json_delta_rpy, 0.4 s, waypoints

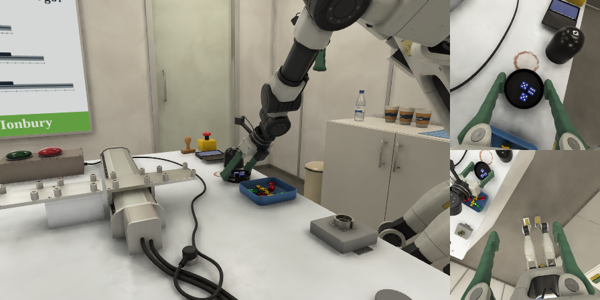R 428 68 361, 0 0 -100, 0 -100 0, 124. L 662 260 25, 56 -32 -77, -50 -87 0, 88. Camera 360 1154 330, 35 -91 -24, -93 -36 -1

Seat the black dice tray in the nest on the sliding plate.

{"right": {"position": {"x": -0.1, "y": 0.0, "z": 0.1}}, "left": {"position": {"x": 2.7, "y": 5.3, "z": 53.3}, "rotation": {"roll": -0.1, "pitch": -0.2, "yaw": 2.3}, "grip": 0.62}}
